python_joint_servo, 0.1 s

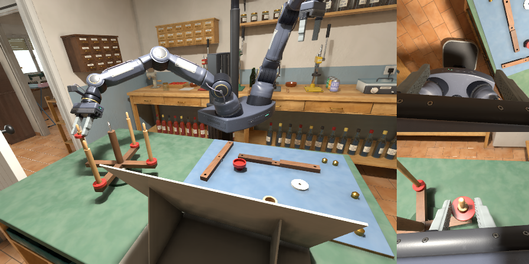R joints -44 -47 -122 52 3 47 117, -35 -871 198, 45 -55 -70, -77 -63 0, 38. L joints -46 27 2 60 -15 108 45, 377 -8 469, 0 0 -100, 0 -100 0, 110. Torso joints 593. Base. Camera 766 -880 459, -74 53 -42, 61 79 -7
right.servo_j([-0.773, -0.825, -2.125, 0.910, 0.048, 0.827, 2.042])
right.gripper.move(0.038)
left.servo_j([-0.798, 0.467, 0.035, 1.039, -0.262, 1.890, 0.781])
left.gripper.move(0.110)
torso.move(0.593)
base.move(0.000, 0.000, 0.000)

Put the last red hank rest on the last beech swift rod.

right.servo_j([-0.782, -0.854, -2.127, 0.918, 0.041, 0.799, 2.026])
right.gripper.move(0.029)
